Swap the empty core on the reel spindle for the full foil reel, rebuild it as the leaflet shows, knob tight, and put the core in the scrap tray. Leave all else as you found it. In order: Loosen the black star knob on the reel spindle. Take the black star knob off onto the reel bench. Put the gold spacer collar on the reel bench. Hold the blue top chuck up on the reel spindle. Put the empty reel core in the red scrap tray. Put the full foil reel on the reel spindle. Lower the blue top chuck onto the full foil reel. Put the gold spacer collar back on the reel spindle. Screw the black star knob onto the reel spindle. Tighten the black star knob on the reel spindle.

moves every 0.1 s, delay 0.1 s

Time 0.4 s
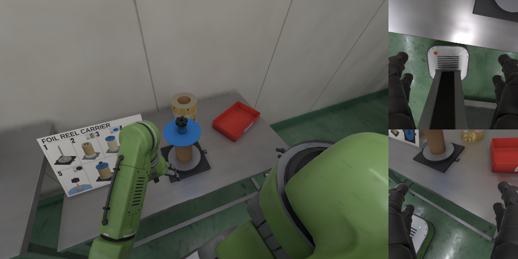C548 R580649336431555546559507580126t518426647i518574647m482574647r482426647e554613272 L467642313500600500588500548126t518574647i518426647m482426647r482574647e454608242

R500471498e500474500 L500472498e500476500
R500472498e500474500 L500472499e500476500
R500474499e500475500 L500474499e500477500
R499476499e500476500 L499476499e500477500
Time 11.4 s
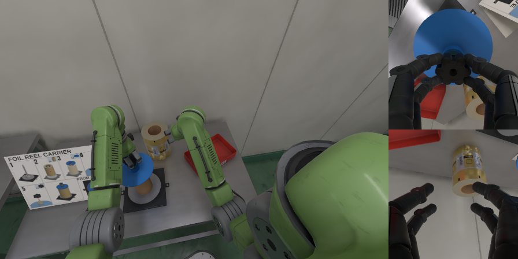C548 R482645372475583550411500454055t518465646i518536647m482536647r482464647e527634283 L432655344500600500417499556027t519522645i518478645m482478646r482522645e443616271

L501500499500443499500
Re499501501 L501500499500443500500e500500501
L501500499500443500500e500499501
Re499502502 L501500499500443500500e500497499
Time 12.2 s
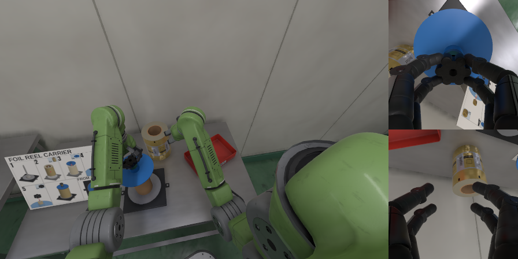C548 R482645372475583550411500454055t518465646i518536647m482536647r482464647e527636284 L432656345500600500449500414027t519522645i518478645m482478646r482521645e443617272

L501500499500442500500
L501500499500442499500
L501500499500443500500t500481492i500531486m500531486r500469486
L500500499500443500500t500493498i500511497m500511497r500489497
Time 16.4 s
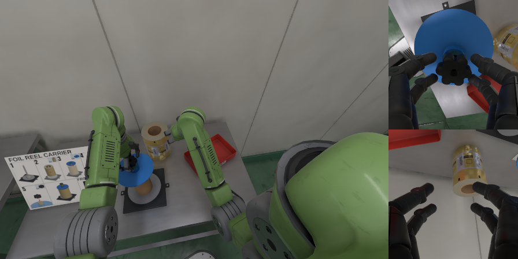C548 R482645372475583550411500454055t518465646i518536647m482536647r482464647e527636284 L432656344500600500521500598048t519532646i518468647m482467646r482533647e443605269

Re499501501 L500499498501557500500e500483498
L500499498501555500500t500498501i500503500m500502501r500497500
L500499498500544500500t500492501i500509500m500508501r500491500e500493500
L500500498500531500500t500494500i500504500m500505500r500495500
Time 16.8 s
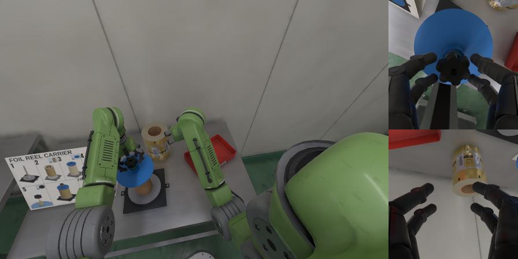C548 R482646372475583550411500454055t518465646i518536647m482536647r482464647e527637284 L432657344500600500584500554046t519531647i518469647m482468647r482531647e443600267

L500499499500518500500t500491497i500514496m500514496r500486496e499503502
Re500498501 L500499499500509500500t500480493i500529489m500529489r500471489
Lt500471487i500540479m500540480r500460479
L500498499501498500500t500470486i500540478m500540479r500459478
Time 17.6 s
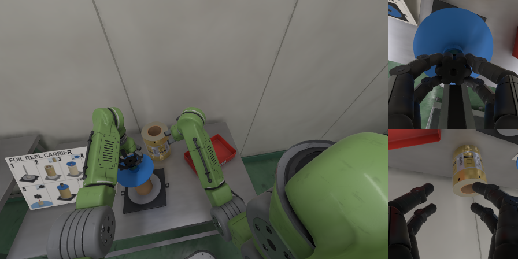C548 R482646372475583550411500454055t518465646i518536647m482536647r482464647e527636284 L432657344500600500587500549027t519523645i518479645m482478645r482521645e443601267

L499498499500446500500
L499498499500444500500
L499498499500444500500t499474488m500536482
L499498498500444500500
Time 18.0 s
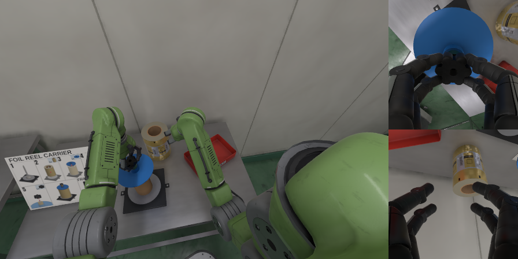C548 R482646372475583550411500454055t518465646i518536647m482536647r482464647e527636284 L432656344500600500530500595028t519523645i518479645m482478645r482521645e443605268

L498498498500444500500
L498498498500444500500
L499498498500444500500
L499498497500444500500
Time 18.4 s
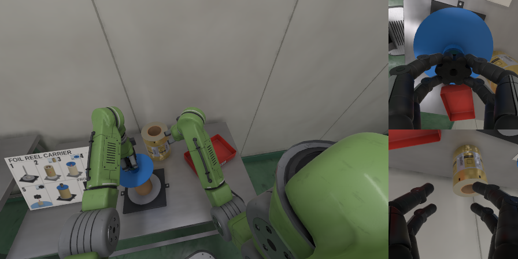C548 R482646372475583550411500454055t518465646i518536647m482536647r482464647e526636283 L432656344500600500453500588027t518523645i518479645m482478645r482521645e443609268

L499498497500444500500
L499498497500444500500
L499498497500444500500
L499498497500444500500
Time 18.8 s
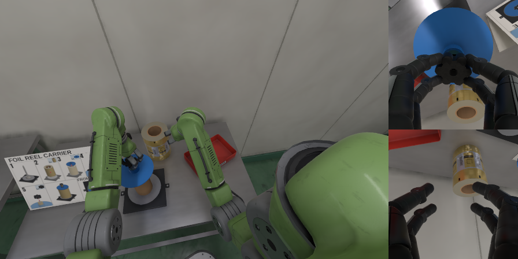C548 R482646372475583550411500454055t518465646i518536647m482536647r482464647e527636283 L432656344500600500404500529027t518523645i518479645m482478645r482521645e443613269

L499498496500444500500
L500498496500444500500
L500498496500444499500
L500498496500444499500i500536482r500464482
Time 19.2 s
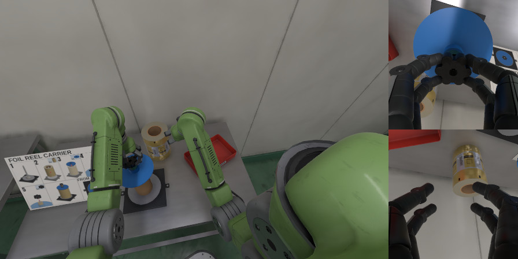C548 R482646372475583550411500454055t518465646i518536647m482536647r482464647e527636283 L432656344499600500412500452027t518523645i518479645m482478645r482521645e443616270

Re499501502 L500498496500445500500e499500502
L501498497500444500500e500498502
L501498497500444500500e500497502
L501498497500444499500t501475489m500536482r500465482
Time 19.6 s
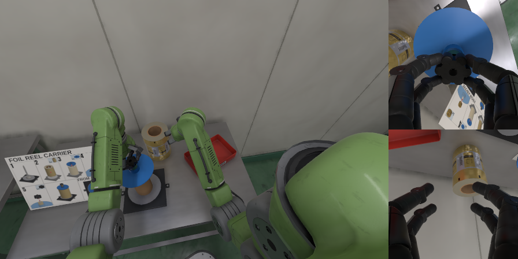C548 R482646372475583550411500454055t518465646i518536647m482536647r482464647e527637283 L432656344500600500463500407028t518522645i518479645m482478645r482521645e443617270

L501498497500445499500
Re499501502 L501498498500445500500t500475489i500536482e500500501
L501498498500444500500m500535483
L501498498500444500500t500481492i500528488m500527488r500473488
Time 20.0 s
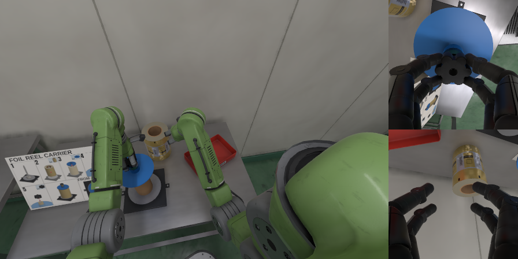C548 R482646372475583550411500454055t518465646i518536647m482536647r482464647e527637284 L432657344500600500548500412028t519522645i518479645m482478645r482521645e443619271

L501498499500444500500t500493498i500510497m500510497r500490497
L501498499500448500500t500501500i500500501m500500501r500501500
L501498499501467500500t500501500i500499500m500499500
L501499499501487500500t500501500i500499500m500499500r500501500
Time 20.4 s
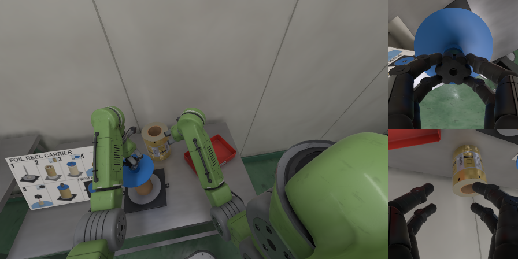C548 R482646372475583550411500454055t518465646i518536647m482536647r482464647e527638284 L432656344500600500595500469031t519525646i518477646m482476646r482523646e443621272

Lt500501499i500498499m500499499r500501499
Lt500505500i500493500m500495500r500507500
Lt500507500i500492500m500493500r500508500
Lt500505501i500494501m500493501r500507501
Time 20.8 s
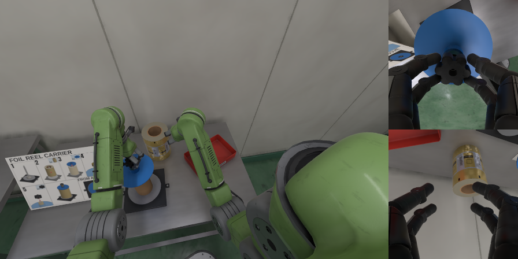C548 R482646372475583550411500454055t518465646i518536647m482536647r482464647e527637284 L432656344500600501596501473039t519528646i518473646m482472646r482527645e442622272

L499499498500502500500i500496501m500496501
L499499498500510500500r500502501
L500499498500520500500
L500499498500536500500
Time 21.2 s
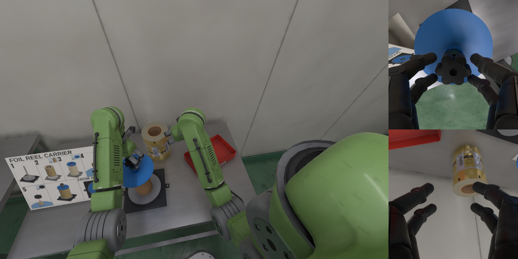C548 R482646372475583550411500454055t518465646i518536647m482536647r482464647e527637284 L432656344500600501593501464048t519532646i518468647m482467647r482532647e442621272

L500500498500549500500
L500499499500557500500
L500499499500558500500
L500499499500558500500
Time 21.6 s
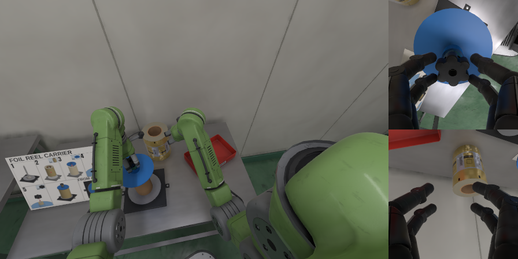C548 R482646372475583550411500454055t518465646i518536647m482536647r482464647e527637284 L432657344500600500558500418048t519532646i518468647m482467647r482532647e442620272

L500499498500557500500
L500499498500557500500
L500499498500558500500
L499500498500558501500
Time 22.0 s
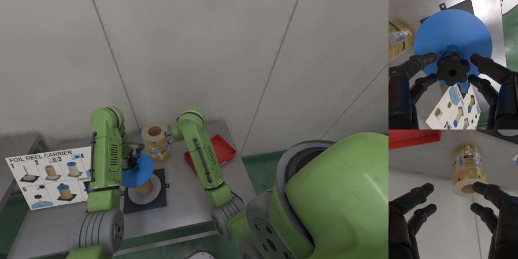C548 R482646372475583550411500454055t518465646i518536647m482536647r482464647e527637284 L432656344500600500470500405048t519532646i518468647m482467647r482532647e443617271

L499499499500558501500
L500499499500558500500
L501499499500557500500
L500499499500557500500
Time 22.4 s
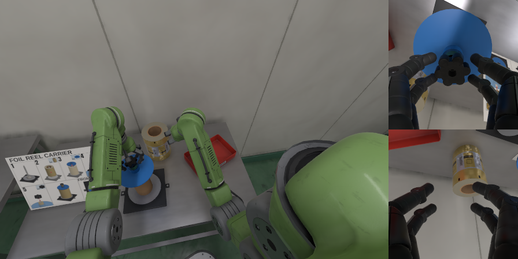C548 R482646372475583550411500454055t518465646i518536647m482536647r482464647e527637284 L432656344500600500410500457048t519532646i518468647m482467647r482532647e443614270

L500499498500558500500
L500499498500558500500
L500499498500557500500
L500499499500557500500
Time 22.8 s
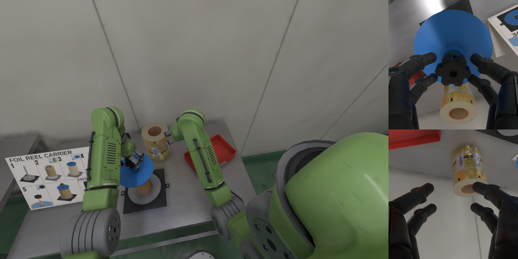C548 R482646372475583550411500454055t518465646i518536647m482536647r482464647e527637284 L432656344500600500407500537048t519532646i518468647m482467647r482532647e443610269

L500499499501558500500
L500499499501558500500
L500499498500557500500
L500499498500557501500
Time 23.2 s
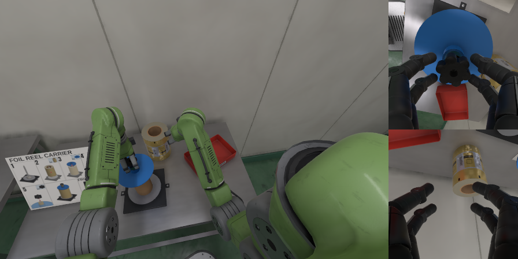C548 R482646372475583550411500454055t518465646i518536647m482536647r482464647e527637284 L432656344500600500464500593048t519532646i518468647m482467647r482532647e443607268

L500499499501558500500
L500500499500558500500
L500500499500556500500t500498500i500503500m500503500r500497500
L500499498500544500500t500492500i500509500m500509500r500491500
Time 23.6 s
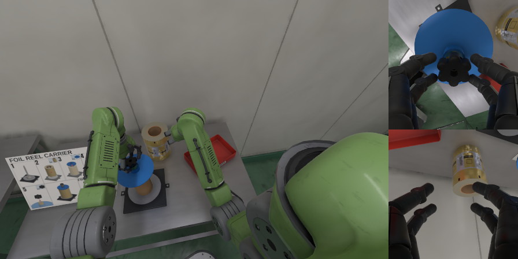C548 R482646372475583550411500454055t518465646i518536647m482536647r482464647e527637284 L432656344500600500534500594048t519532646i518468647m482467647r482532647e443603268

L500499498501531500500t500498500i500502499m500502499r500498499
L500499498501518500500t500491498i500513497m500513497r500487497
L500499499500509500500t500480494i500528490m500528490r500472490
Lt500471487i500540480m500540480r500460480
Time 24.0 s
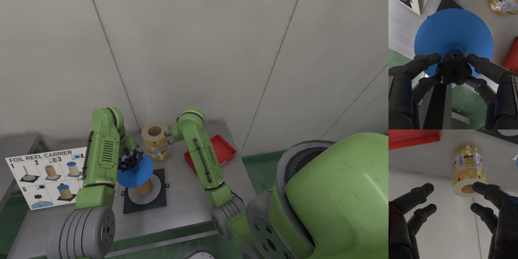C548 R482646372475583550411500454055t518465646i518536647m482536647r482464647e527637284 L432656344500600500575500566031t519525646i518477645m482477645r482524645e443601267

L499499499500498500500t500471487i500538480m500538480r500460479
L499499498500491500500
L499499498500482500500i500538480m500538480
L499499498500466500500t499473487
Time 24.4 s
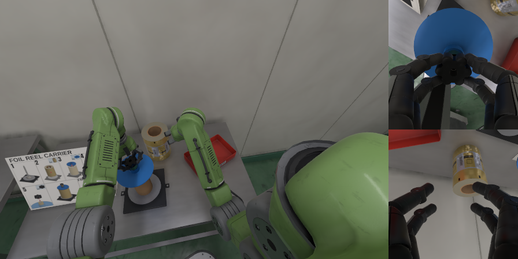C548 R482646372475583550411500454055t518465646i518536647m482536647r482464647e526637284 L432657344500600500573500568027t519523645i518479645m482478645r482522645e443601268

L499499498500452500500
L499499498500445500500
L499499498500444500500
L499499498500444500500
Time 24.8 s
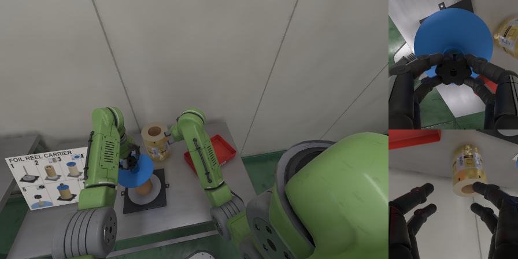C548 R482646372475583550411500454055t518465646i518536647m482536647r482464647e526637284 L432657344500600500512500599027t518523645i518479645m482478645r482522645e443604268

L499499498500444500500
L499498498500444500500
L499498498500444500500
L499499498500443500500
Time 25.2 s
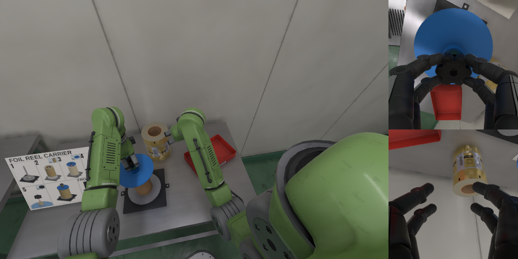C548 R482646372475583550411500454055t518465646i518536647m482536647r482464647e526637284 L432656344500600500438500579027t518523645i518479645m482478645r482522645e443608268

L499498497500443500500
L499498497500444500500
L499499497500444500500
L499498497500444500500
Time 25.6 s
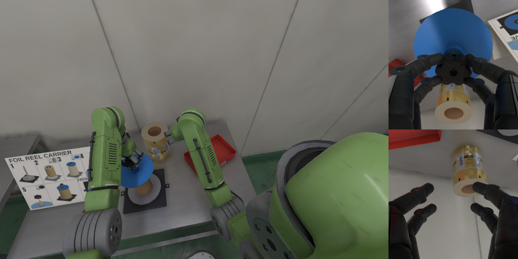C548 R482646372475583550411500454055t518465646i518536647m482536647r482464647e526637283 L432656344500600500401500511027t518523645i518479645m482478645r482521645e443612269

L499498497500444500500e499505504
L499499497500443500500
L499499497500444500500
L500498497501444500500
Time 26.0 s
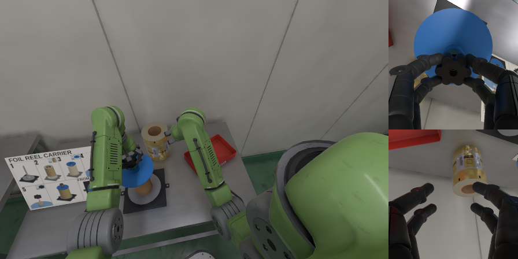C548 R482646372475583550411500454055t518465646i518536647m482536647r482464647e527637284 L432656344500600500423500437027t518523645i518479645m482478645r482521645e443615270

L500498497501444500500e499504502
L500499497500444499500
L500499497500444499500
L500499497500444500500
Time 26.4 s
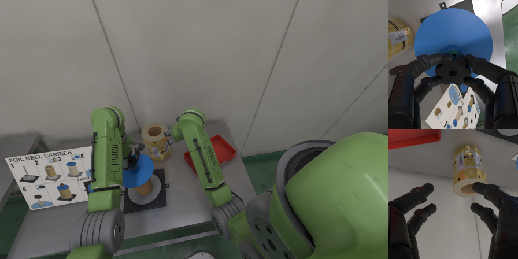C548 R482646372475583550411500454055t518465646i518536647m482536647r482464647e527637284 L432656344500600500491500400027t518522645i518479645m482478645r482521645e443618271

L500499498500444500500
L500499498500443500500
L500498498500444500500t500479492i500529487m500530487r500471487
L500498498500449500500t500493498i500511497m500511497r500489497
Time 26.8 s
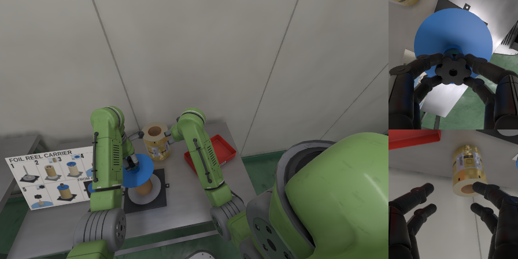C548 R482646372475583550411500454055t518465646i518536647m482536647r482464647e527637284 L432656344500600500557500418027t518523645i518479645m482478645r482521645e442620272

L500499498500454500500t500501500i500500501m500500501r500500501
L500499498501464500500t500501500i500499500m500499500r500501500
L500499498501481499500t500501500i500498500m500499500r500501500
Lt500501499i500498499m500499499r500501499
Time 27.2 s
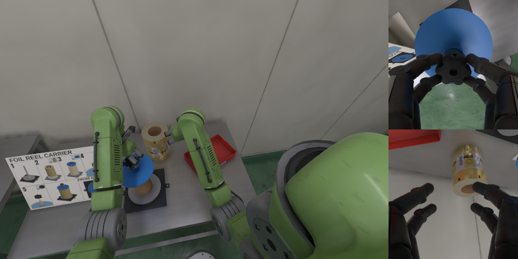C548 R482646372475583550411500454055t518465646i518536647m482536647r482464647e526637284 L432656344500600501596501472032t518525646i518477646m482475646r482523646e442622273

L500499499500500500500t500505500i500493500m500495500r500507500
Lt500507500i500493500m500493500r500508500
L500499498500500500500t500505501i500494501r500507501
Li500496501m500496501
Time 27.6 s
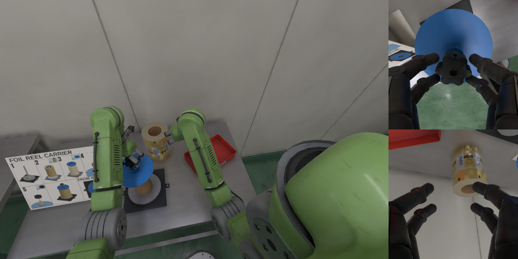C548 R482646372475583550411500454055t518465646i518536647m482536647r482464647e527637284 L432656344500600501596500473044t518531646i518471646m482470646r482529646e442622273

L500499498
L500499499500504500500
L500499499500513500500
L500499498500527500500
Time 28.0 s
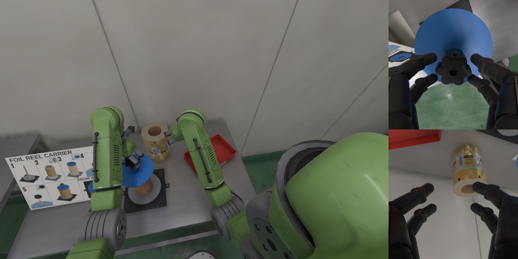C548 R482646372475583550411500454055t518465646i518536647m482536647r482464647e527637284 L432656344500600500596500472048t518532646i518468646m482467647r482532647e442622273

L500499498500543500500
L500499498500553500500
L500499498500557501500
L500499498500558500500
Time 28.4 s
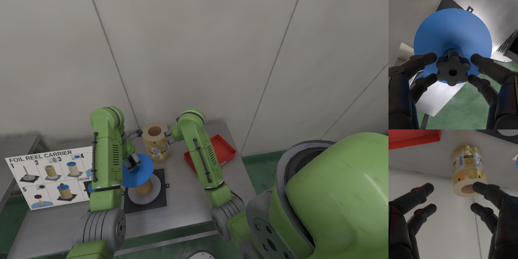C548 R482646372475583550411500454055t518465646i518536647m482536647r482464647e527637284 L432656344500600500560500420048t518532646i518468646m482467647r482532647e442620272

L500499499500558500500
L500499499500558500500
L500499498500558500500
L500499498500558500500
